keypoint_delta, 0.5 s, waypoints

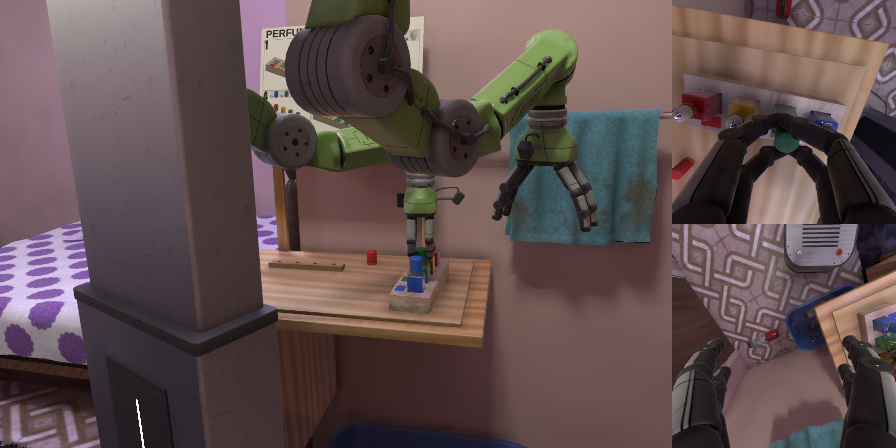R 340 234 927, 1 100 2, -76 0 65, 126, tips 18 -74 147, 18 74 147, -18 74 147, -18 -74 147. L 167 366 1163, 0 100 0, -17 0 -98, 0, tips 20 1 143, 18 -8 148, -18 0 143, -18 7 147. Base. Camera 472, -1 24 97, 100 4 0

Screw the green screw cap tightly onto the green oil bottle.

R500500500500499499500500499t500500500i500500500m500500500r500500500 L500499500497499476505500524t498519503i500489499m500481503r500514500 B500500500
